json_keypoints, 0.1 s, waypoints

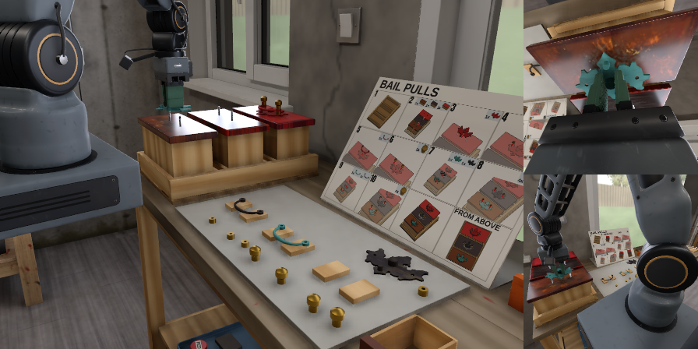R 382 183 202, 0 0 -100, 12 99 0, 15. Base. Camera -81 -795 376, 56 76 -32, 80 -60 0
{"arm": {"points": [382.4, 183.1, 322.4, 380.5, 165.5, 202.5, 384.5, 199.9, 202.4]}, "base": [0.0, 0.0, 0.000]}

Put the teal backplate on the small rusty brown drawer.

{"arm": {"points": [382.4, 182.7, 314.8, 381.2, 172.6, 194.8, 383.6, 192.9, 194.8]}}
